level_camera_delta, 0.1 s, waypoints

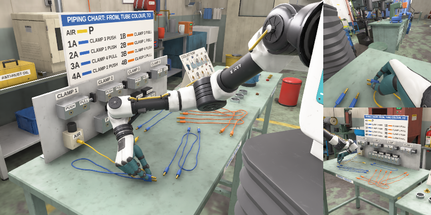R -47 499 650, 61 77 -20, -31 -1 -95, 1, tips 16 35 125, 16 56 126, 7 45 62, -10 43 56, -21 42 51. Base. Camera 528, 0 38 92, 100 -1 0

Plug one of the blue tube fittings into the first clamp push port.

R500500501500496500499t501512497i501490496m500499501r500500500l500500500 B500500500
